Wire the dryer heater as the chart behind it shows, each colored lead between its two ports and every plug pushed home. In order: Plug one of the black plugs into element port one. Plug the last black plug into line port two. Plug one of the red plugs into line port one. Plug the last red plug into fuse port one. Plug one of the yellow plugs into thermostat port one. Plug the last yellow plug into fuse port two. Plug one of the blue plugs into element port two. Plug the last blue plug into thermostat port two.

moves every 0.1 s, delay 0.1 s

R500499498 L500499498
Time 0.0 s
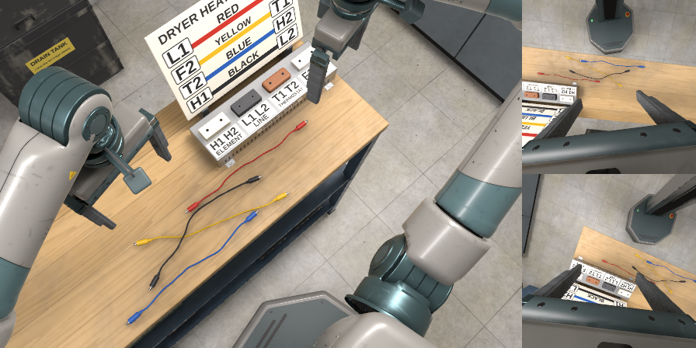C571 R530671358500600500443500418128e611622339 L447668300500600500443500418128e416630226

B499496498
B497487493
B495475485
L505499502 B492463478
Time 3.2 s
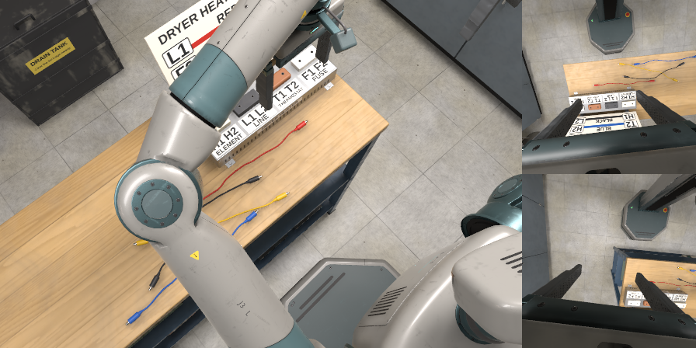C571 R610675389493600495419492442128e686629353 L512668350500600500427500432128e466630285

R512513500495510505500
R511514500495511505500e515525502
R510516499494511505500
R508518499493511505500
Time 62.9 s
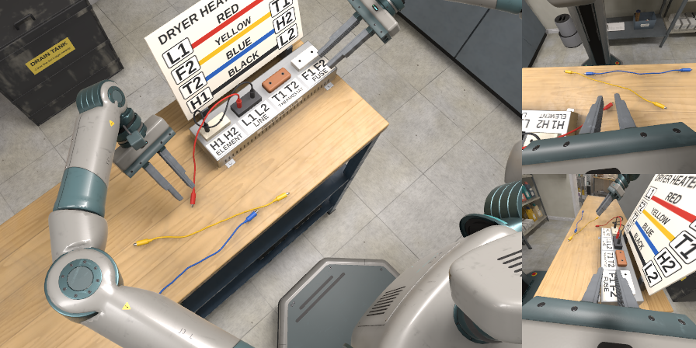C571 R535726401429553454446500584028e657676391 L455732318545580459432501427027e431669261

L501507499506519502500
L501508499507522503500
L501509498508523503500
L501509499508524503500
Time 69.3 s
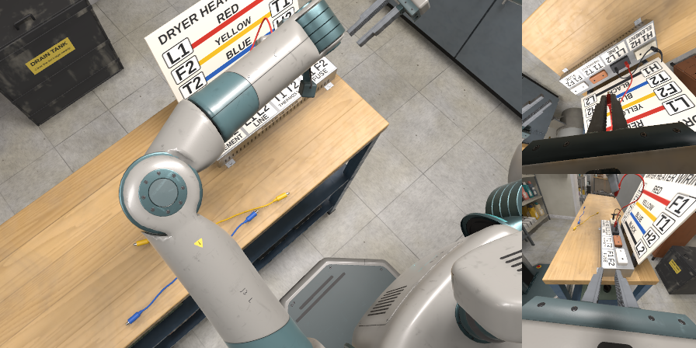C571 R556727418429553454446500584028e663678389 L506698386477586546406494466010e466637290

R511499509 L532531543515493502500
R511499509 L529538539515494502500
R511499508 L525543534513495502500
R510499507 L520545527511496502500
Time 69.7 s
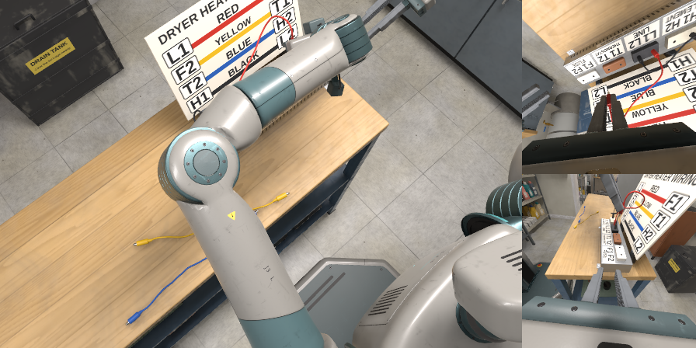C571 R560727422429553454446500584028e663678389 L517710400472577557409497458010e477645300

R509499506 L515543520508497502500
R507499505 L511538514506498501500
R505499504 L507530509504498501500
R504499502 L505521505503499500500
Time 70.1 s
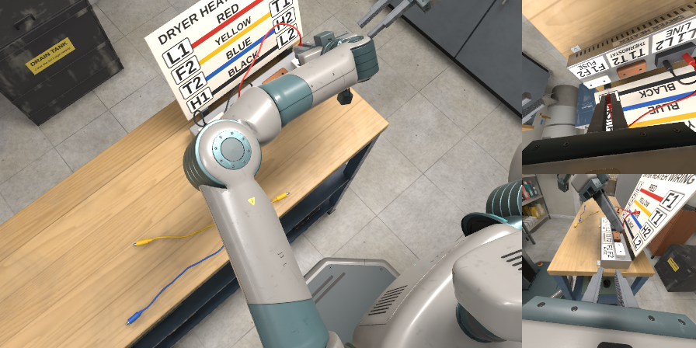C571 R562727424429553454446500584028e663678389 L521723406469572562411499455010e483654306

L503514502502499500500
R502498499
hold
hold
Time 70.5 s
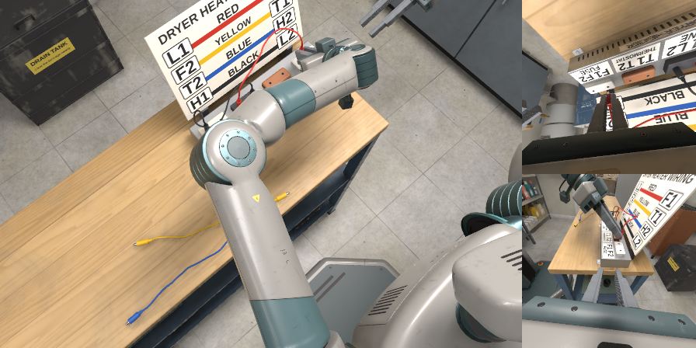C571 R563727425429553454446500584028e663678389 L522727407468571563411500454010e484656307

hold
L500501498501500501500
L500503498
L500505498502500501500
L500506498503500501500
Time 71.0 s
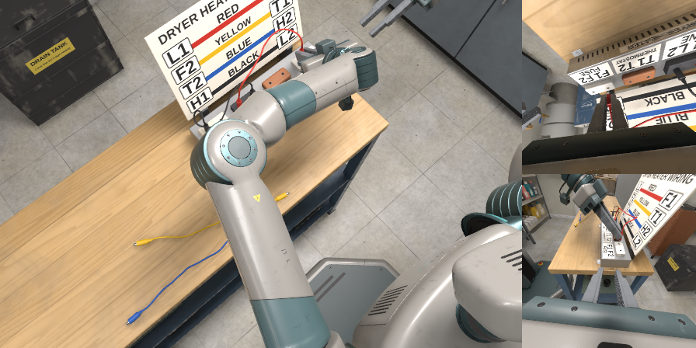C571 R563727425429553454446500584028e663678389 L522728407467570564411500454010e484657308

L500506498
L500505498502500501500
hold
L500501498
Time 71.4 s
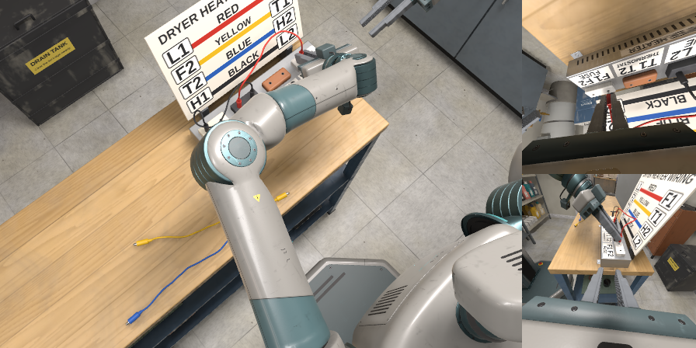C571 R563727425429553454446500584028e663678389 L522730407467568565411500454010e484658308

hold
hold
hold
L500499499
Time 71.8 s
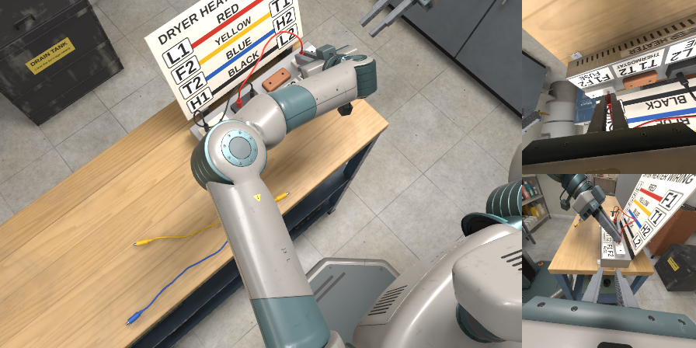C571 R563727425429553454446500584028e663678389 L522730407466568565411500454010e484658308

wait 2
L500500499
L500501499
L499502499
L499504499
L499506499
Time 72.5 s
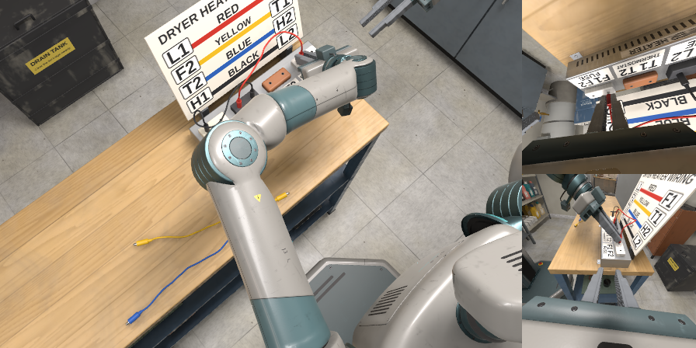C571 R563727425429553454446500584028e663678389 L522731407467568565411500454010e484659308

L499507499
L499508499500500500500
L499509499
L499510499
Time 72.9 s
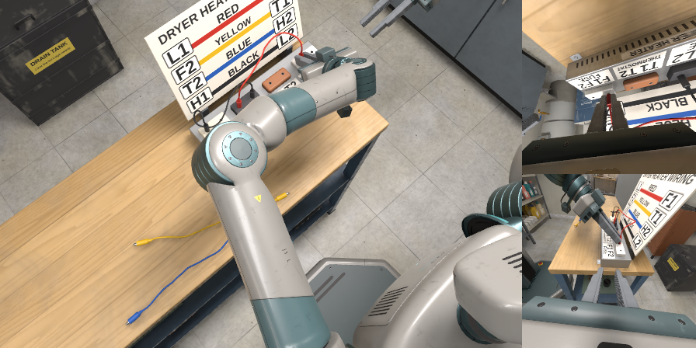C571 R563727424429553454446500584028e663678389 L522732407466567566411500455010e484660308

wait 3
L499507499
L499509499
L499510499
L499511499
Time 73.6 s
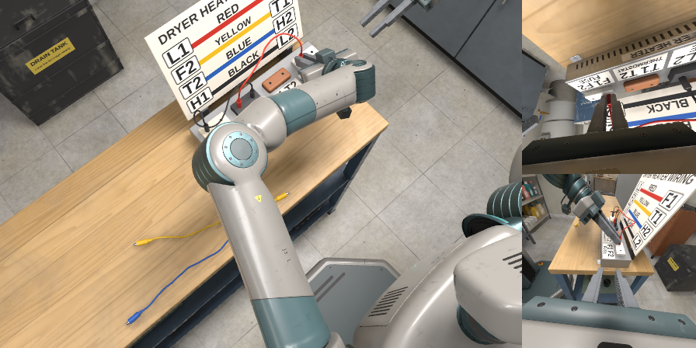C571 R563727424429553454446500584028e663678389 L522733407466567566411500454010e484660308

hold
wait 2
L499509499
L499507499
L499503499
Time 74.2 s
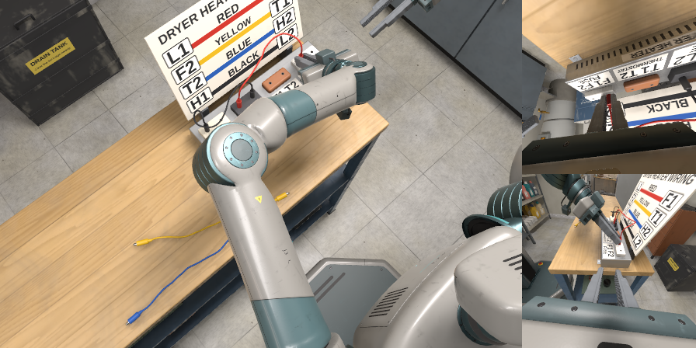C571 R563727424429553454446500584028e663678389 L522733407466566567411500454010e484660309

L499500499
L500498498
L500496498
hold
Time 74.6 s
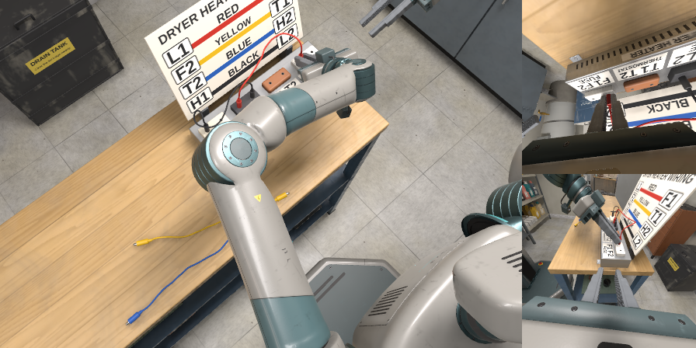C571 R563727425429553454446500584028e663678389 L522733407467568565411500454010e484660308

hold
hold
L500497498501500500516
L500498498
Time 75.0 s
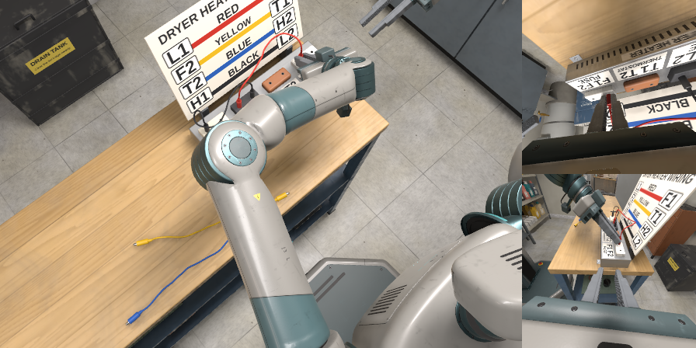C571 R563727425429553454446500584028e663678388 L522732407467568565411500454026e484659308

L500500498
L500501498
L501499497
L502496494500499499500
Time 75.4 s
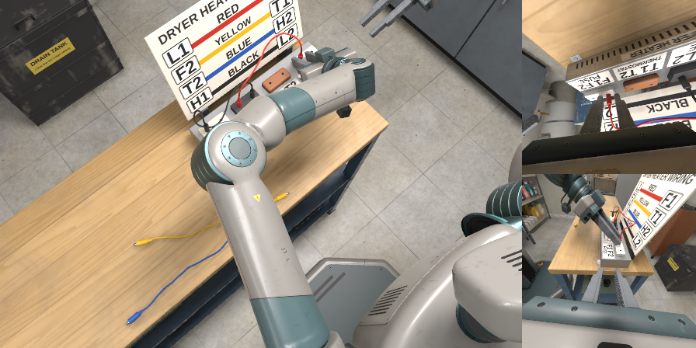C571 R563727425429553454446500584028e663678389 L522732407467568565411500454026e484660308

L504490490499498497500
L507485486499496495500
L509481480498495493500
L511482475497493491500
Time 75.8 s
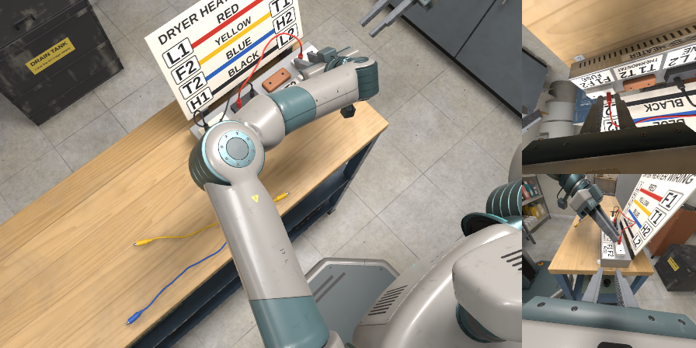C571 R563727425429553454446500584028e663678389 L524728402468571563413505451026e483657307

L509487470496491487500
L506494467495488484500
L502499465495487482500
L501502464495486481500
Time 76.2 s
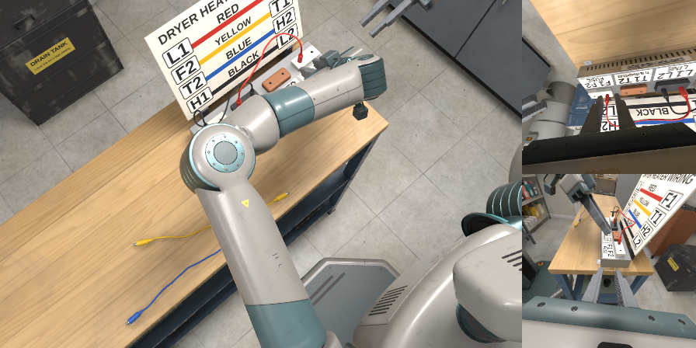C571 R563727425429553454446500584028e663678389 L526726393473578556421515441026e478655304

L499502463495486480500
L498502463494485480500
L496502464494485480500
L495501465494485480500
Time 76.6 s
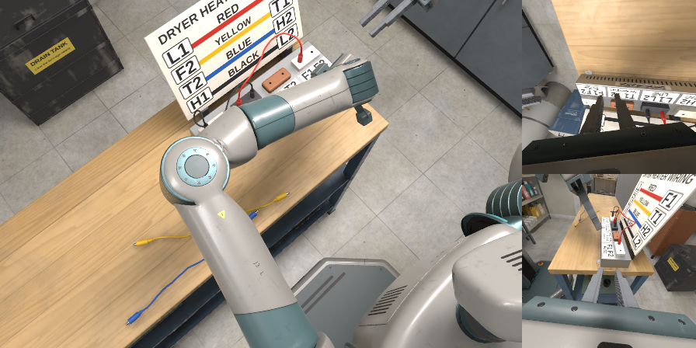C571 R563727425429553454446500584028e663678389 L525727382483586548436527428026e469658300

L494502466494486480500
L493501466494486480500
L493501466494486480500
L492500467494486480500
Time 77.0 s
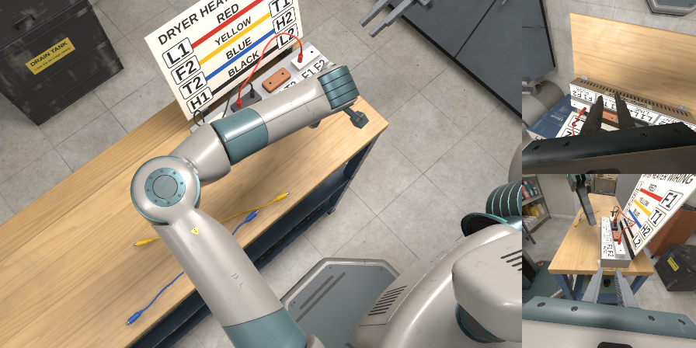C571 R563727425429553454446500584028e663678389 L523727369498592539459535416026e458663293

L492500467494486480500
L492500467494486480500e469517472
L491501466494485480500
L491501465494485480500
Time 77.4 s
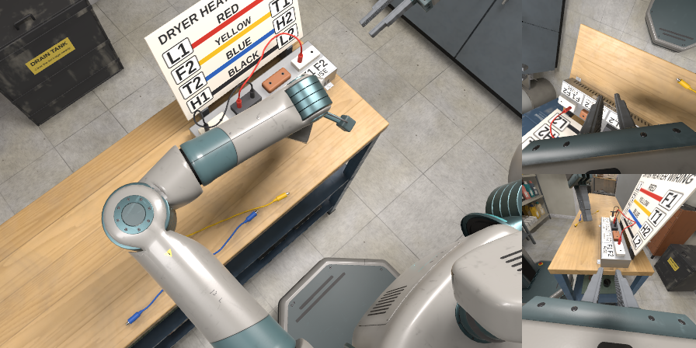C571 R563727425429553454446500584028e663678389 L520728360511593534479536409026e447668283

L491502465494486480500
L491503465494486480500
L492505465494486480500
L492508465494486480500
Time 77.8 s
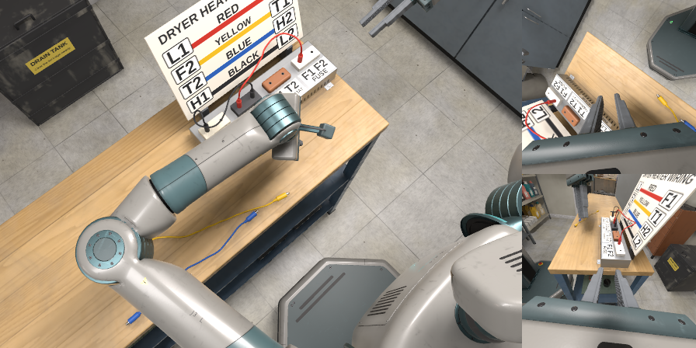C571 R563727425429553454446500584028e663679389 L517729348528591531505531405026e437676271

L492511465494486480500
L491514465494486480500
L489516465494486480500
L489517464495486480500
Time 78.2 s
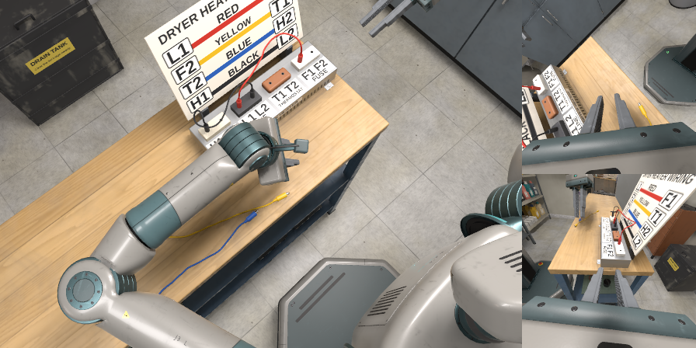C571 R563727425429553454446500584028e663679389 L514734337543585531527521406026e428687256

L489517465495486481500
L489518467495487482500
L490517471495488484500
L491516474496490485500e494522455
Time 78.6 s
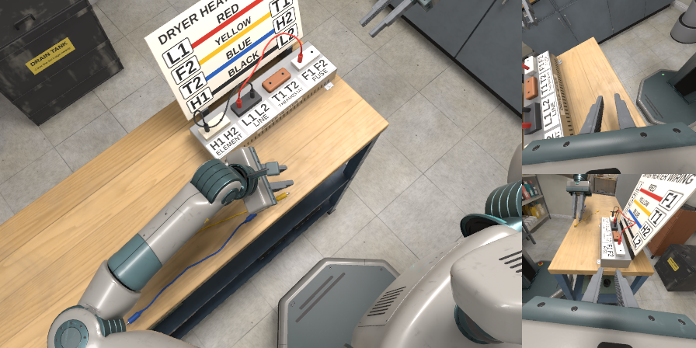C571 R563727425429553454446500584028e663679389 L510740327555577534544509410026e423698238

L493513479497492488500
L495510483497493490500
L496507488498495493500
L497504492
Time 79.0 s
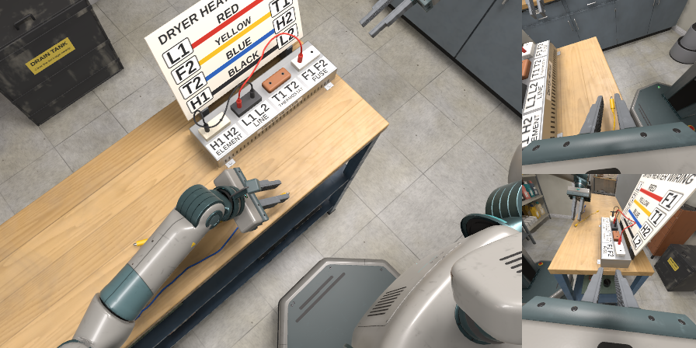C571 R563727425429553454446500584028e663678389 L508743322560572536551501414026e422703227

L499502495499499498500
hold
hold
hold
